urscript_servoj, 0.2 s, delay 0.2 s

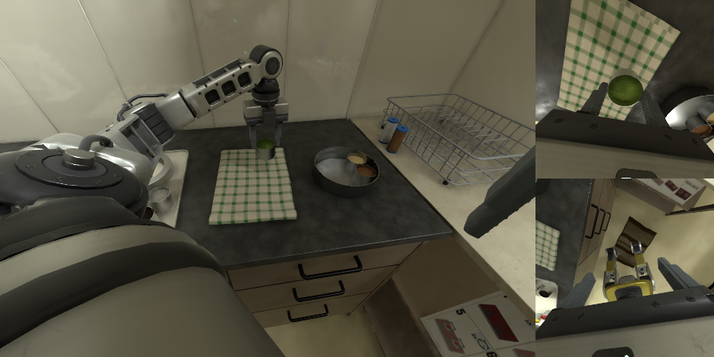R joints 120 25 -76 114 126 -101 96, 276 -49 1181, 0 0 -100, 0 -100 0, 110. L joints 53 63 -38 89 74 -108 77, 445 425 978, -1 0 -100, 87 -49 -1, 59. Torso joints 428. Base. Head 46 43. Camera 98 60 1306, 51 52 -68, 72 -70 0
servoj([2.0873, 0.4331, -1.3299, 1.9895, 2.1967, -1.7636, 1.6775]) # right
rq_move(0) # right
servoj([0.9264, 1.1039, -0.6614, 1.5521, 1.2830, -1.8818, 1.3361]) # left
rq_move(119) # left
set_torso([0.428])
set_base([0.000, 0.000, 0.0000])
set_head([0.7997, 0.7520])

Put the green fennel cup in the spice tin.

servoj([2.0878, 0.4335, -1.3290, 1.9885, 2.1983, -1.7645, 1.6773]) # right
servoj([1.0909, 0.8845, -0.8099, 1.4610, 1.2166, -1.8985, 1.3329]) # left
rq_move(126) # left
set_torso([0.427])
